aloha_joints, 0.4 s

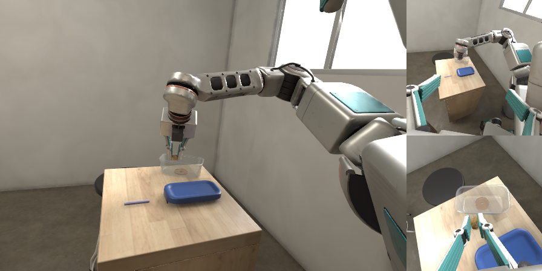R joints 152 46 -122 105 -136 111 77, 684 -422 102, 29 -47 -83, -87 -49 -3, 17. L joints 138 40 -46 123 -91 82 5, 409 19 420, 25 -83 -50, -96 -27 -2, 144. Torso joints 117. Camera 339 196 355, 36 -90 -25, -91 -40 10
[2.403, 0.690, -0.799, 2.155, -1.592, 1.434, 0.096, 1.00, 2.656, 0.807, -2.137, 1.836, -2.373, 1.938, 1.352, 0.12, 0.117]

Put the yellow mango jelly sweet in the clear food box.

[2.404, 0.690, -0.799, 2.154, -1.591, 1.435, 0.095, 1.00, 2.632, 0.847, -2.173, 1.620, -2.335, 1.970, 1.275, 0.05, 0.117]
